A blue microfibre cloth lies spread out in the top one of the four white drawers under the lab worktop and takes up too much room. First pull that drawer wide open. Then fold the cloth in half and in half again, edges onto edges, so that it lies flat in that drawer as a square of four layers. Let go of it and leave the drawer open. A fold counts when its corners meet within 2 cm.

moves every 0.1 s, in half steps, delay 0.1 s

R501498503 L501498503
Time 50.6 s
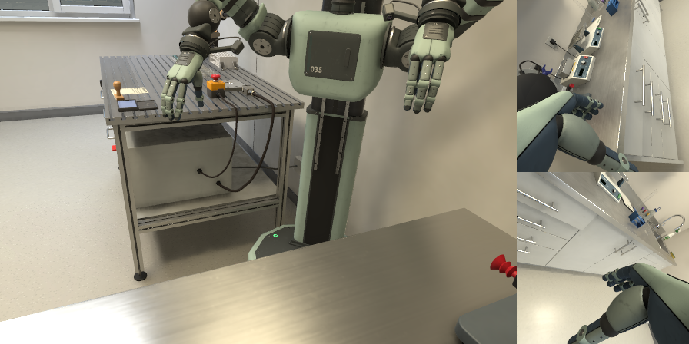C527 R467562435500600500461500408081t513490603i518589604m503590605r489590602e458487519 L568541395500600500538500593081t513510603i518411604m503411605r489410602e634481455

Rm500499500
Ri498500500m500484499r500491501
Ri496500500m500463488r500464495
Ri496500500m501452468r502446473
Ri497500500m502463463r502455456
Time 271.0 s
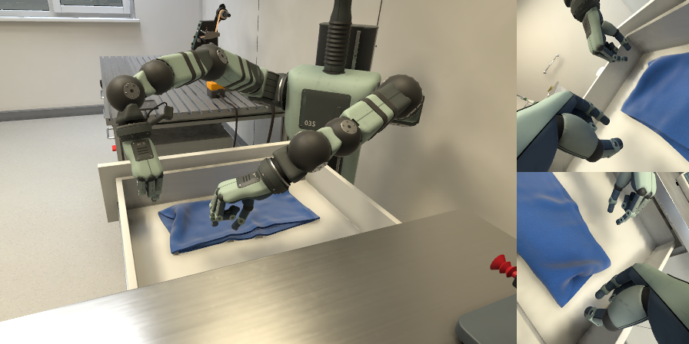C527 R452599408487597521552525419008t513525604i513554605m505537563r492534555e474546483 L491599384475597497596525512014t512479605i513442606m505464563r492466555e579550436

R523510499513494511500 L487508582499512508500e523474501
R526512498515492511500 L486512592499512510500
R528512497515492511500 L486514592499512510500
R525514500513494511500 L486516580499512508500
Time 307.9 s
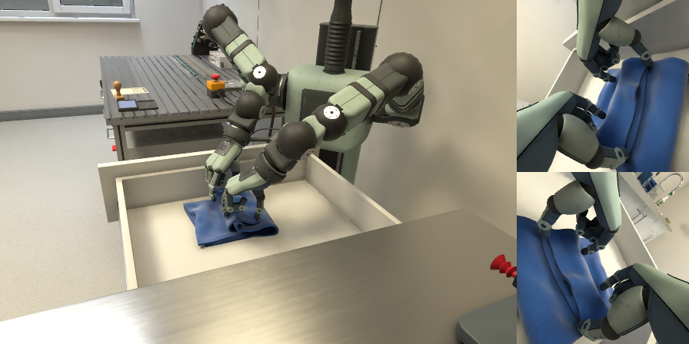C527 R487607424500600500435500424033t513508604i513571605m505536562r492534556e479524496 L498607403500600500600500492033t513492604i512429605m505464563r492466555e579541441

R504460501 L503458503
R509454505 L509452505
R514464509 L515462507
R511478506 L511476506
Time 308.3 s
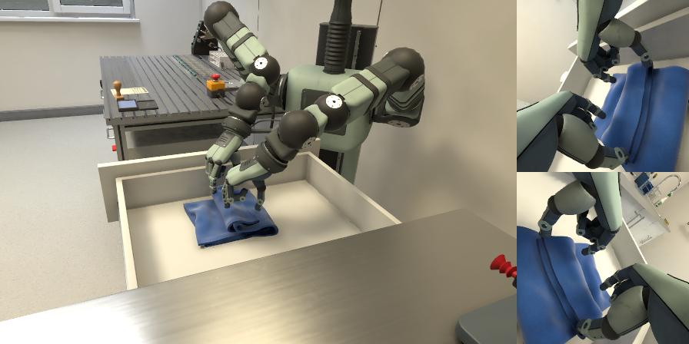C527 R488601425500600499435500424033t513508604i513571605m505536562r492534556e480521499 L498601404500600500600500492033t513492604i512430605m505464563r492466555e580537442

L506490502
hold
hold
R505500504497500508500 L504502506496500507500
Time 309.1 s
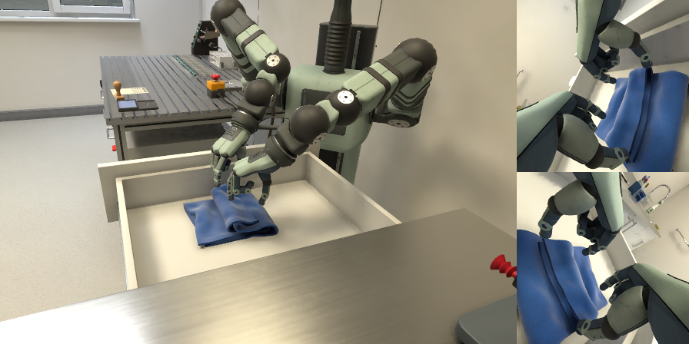C527 R490599426491599496435491424033t513508604i513571605m505536562r492534556e485519498 L501599405490599496599510492033t513492604i512430605m505464563r492466555e586533442

R515510507487500532500e577498471 L515512511487500532500e551506481
R511518506490500524500e574502474 L511518510490500524500
R503526503492500516500e554512476 L502526507492500516500
R488528498497500509500 L487528500
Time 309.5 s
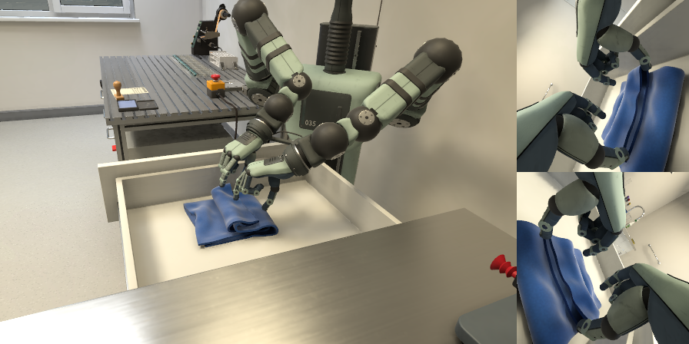C527 R492602426469594488440471426033t513508604i513571605m505536562r492534556e499519493 L503602407469594487595530490033t513492604i512430605m505464563r492466555e596533439

R473526493 L475526492
R460514487 L461514485
R451504483 L451504483
R448498480 L445496481499498502500
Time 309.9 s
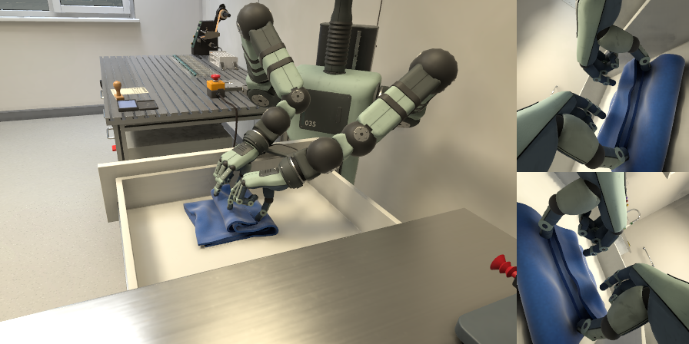C527 R487607424465593486441467426033t513508604i513571605m505536562r492534556e500522489 L498607405466593486594533489033t513492604i512430605m505464563r492466555e592538437

R446496480 L444496479
R446496480 L444496477
R448492480 L446492478
R457476483 L455476483
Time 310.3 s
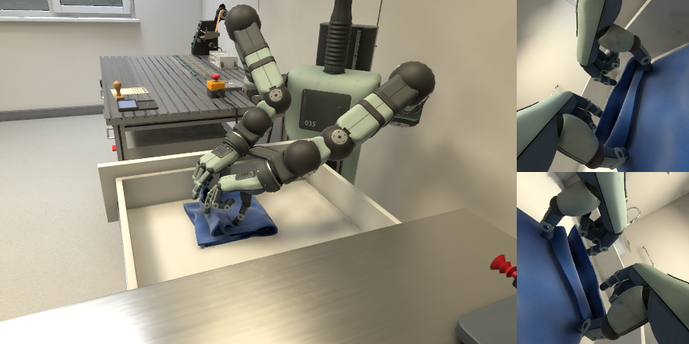C527 R476606420465593486441467426033t513508604i513571605m505536562r492534556e493523490 L486607400465593486594533490033t513492604i512430605m505464563r492466555e583545437

R468458487498500499500 L468460487
R483450494 L483450494
R494456500 L492456499
R500474500 L497472501
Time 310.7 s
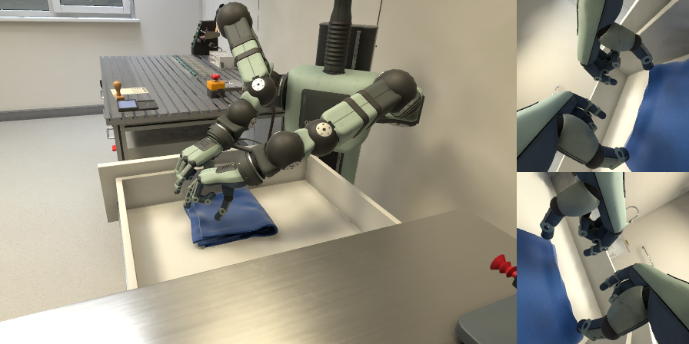C527 R469599417466593486441467426033t513508604i513571605m505536562r492534556e488521494 L479600397465593486594534490033t513492604i512430605m505464563r492466555e576548438

L502490501500500500500
R502498501
hold
hold
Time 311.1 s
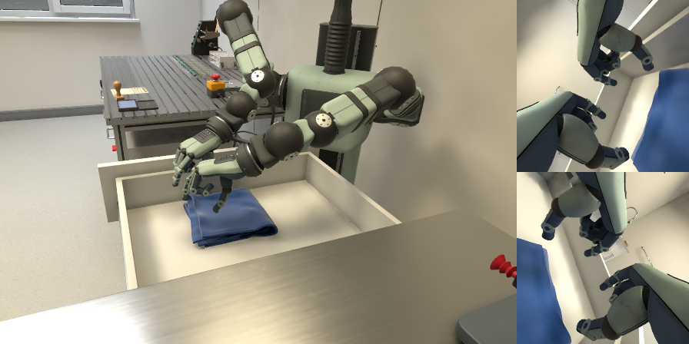C527 R468596417466593486441467426033t513508604i513571605m505536562r492534556e488520495 L478597397465593486594533490033t513492604i512430605m505464563r492466555e576547439

R501498503
R510494508501500496500 L513494498501502498500
R526484522503498491500 L531488489504502493500
R550470538506496483500 L555482481508504488500
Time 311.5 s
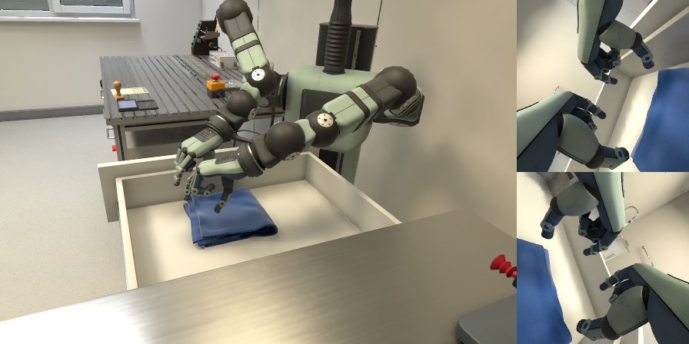C527 R470596418468594486440469426033t513508604i513571605m505536562r492534556e488520496 L480596396466593486594532489033t513492604i512430605m505464563r492466555e576547439

R569458551508496477500 L577476473512506483500
R580454558509496473500e490470554 L587472468513506481500
R581454559509496473500e488474553 L587472466513506479500
R569460551510496476500 L577476473513506481500
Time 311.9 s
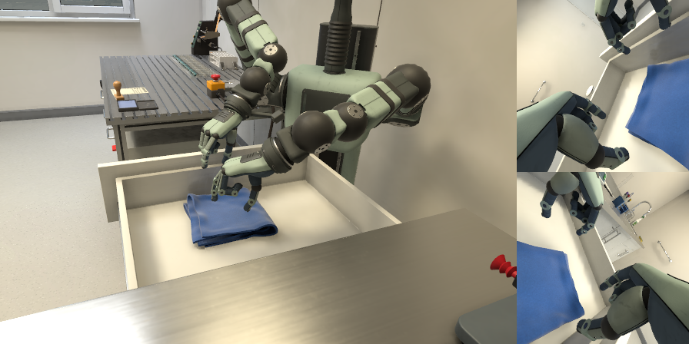C527 R484588428484598490439482423033t513508604i513571605m505536562r492534556e488513506 L496592390477597495597522488033t513492604i512430605m505464563r492466555e582545437

R550470538508496482500 L560484480511504487500
R532482524504498489500 L535490489507502492500
R515492511502498494500
hold
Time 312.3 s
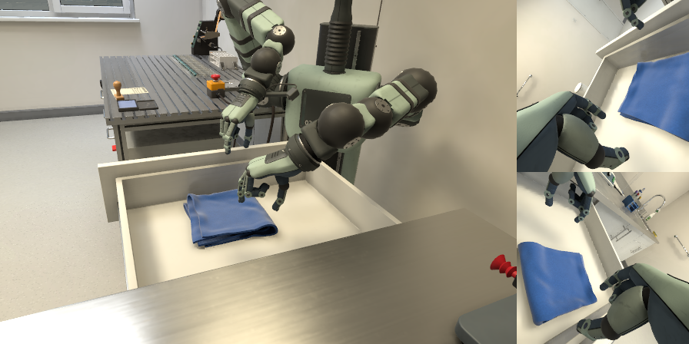C527 R494583435495600494439492421033t513508604i513571605m505536562r492534556e486510514 L506589386486599502598514487033t513492604i512430605m505464563r492466555e585547435

L501498504
hold
hold
R491504489500492500500t500503500i500496500 L508502509498500499500
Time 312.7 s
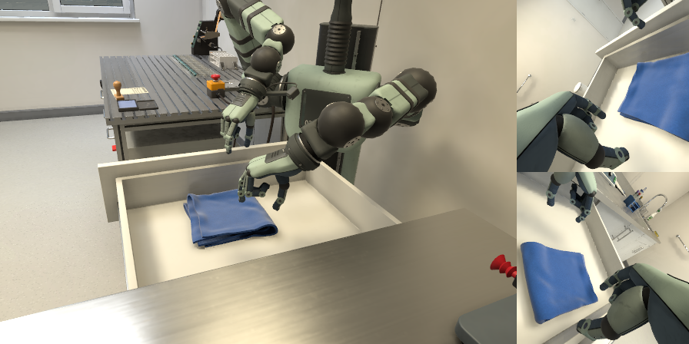C527 R494582435496600495440493421033t513508604i513571605m505536562r492534556e486510514 L506588386486599502598514487033t513492604i512430605m505464563r492466555e585547435

R482512473503480499500t500507500i500493500 L516508516499498497500
R473518455503468497500t500510500i500490500 L524512523499498496500
R468522445503460497500t500511500i500489500 L528516529499498496500
R464524439503456499500t500501500i500498500 L532516532499498496500
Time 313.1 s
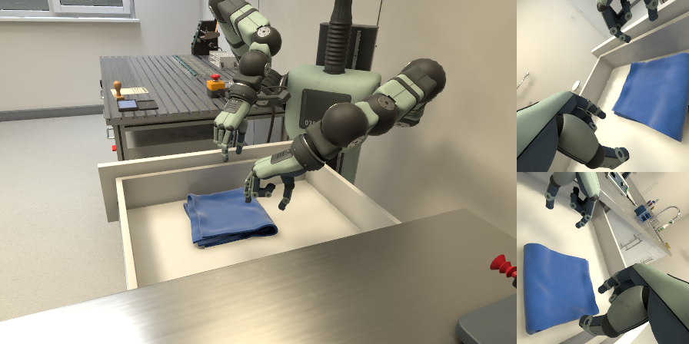C527 R490585428498600496453495412022t513515605i513563605m505536562r492534556e481513513 L510591389488599501599512488033t513492604i512430605m505464563r492466555e588542436

R462526437503454499500t501509498i501490498m500500499r500500499 L533516532499496496500
R462526437503454499500t500499500i500499500m500501500r500499500 L535516533499496496500
R460526436503454499500t500503500i500497500m500501500 L535518533500496494500
R460526436503454499500t499502501i499500501m500500501 L533520532500498494500
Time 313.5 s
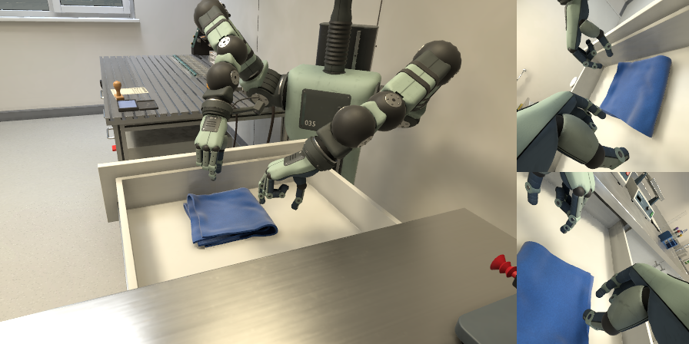C527 R482591415499600499484498401014t513520604i513556605m505537562r492534555e472521507 L517594396491600501599509491033t513492604i512430605m505464563r492466555e595534439

R461530434503456499500t501514497i501488497m500500499r500501499 L533522534498498493500
R462538430500456500500t500501500i499500500m500499500r500501500 L532530536498496493500e520482511
R464546431500456500500t500503499i500498499 L529536539499494491500
R469546441500464500500t499495501i499505501 L522538535501496492500
